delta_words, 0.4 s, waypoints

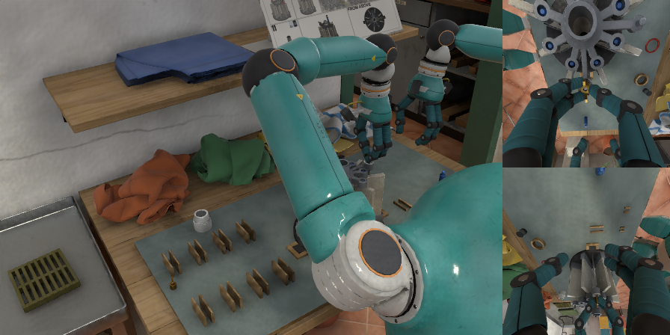R 356 560 1012, -22 97 -13, 51 0 -86, 53, tips 0 -36 145, 12 35 146, -12 35 146. L 234 551 916, 0 100 0, -42 0 91, 4, tips 0 12 145, 12 -10 146, -12 -7 146. Base. Camera 753, -3 53 85, 100 6 0

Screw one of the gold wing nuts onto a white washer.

R left 1 tipaway 0 open 1t500500500i500501500m500501500 L right 0 cw 40 close 4t500492497i500508497m500503499 B500500500
